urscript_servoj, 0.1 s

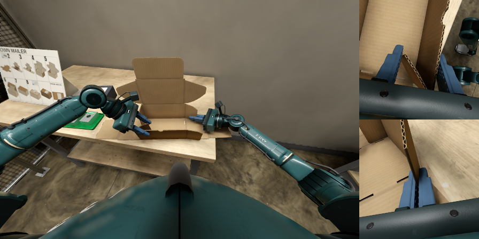R joints 30 35 -44 87 -68 34 -73, 539 -65 27, 41 88 -25, 91 -41 4, 2. L joints 49 54 -51 116 88 -72 140, 419 134 88, 9 -57 -81, -100 -1 -10, 47. Torso joints 342. Base. Head 0 47. Camera 108 0 470, 68 0 -73, 0 -100 0
servoj([0.5298, 0.6179, -0.7746, 1.5188, -1.1903, 0.6015, -1.2814]) # right
rq_move(249) # right
servoj([0.8476, 0.9493, -0.8909, 2.0267, 1.5418, -1.2504, 2.4378]) # left
rq_move(145) # left
set_torso([0.342])
set_base([0.000, 0.000, 0.0000])
set_head([-0.0007, 0.8192])

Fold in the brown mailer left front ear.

servoj([0.5129, 0.6056, -0.7615, 1.5029, -1.1783, 0.6064, -1.3228]) # right
rq_move(255) # right
servoj([0.8899, 0.9783, -0.8492, 2.0187, 1.6180, -1.3067, 2.4268]) # left
rq_move(63) # left
set_head([-0.0004, 0.8162])
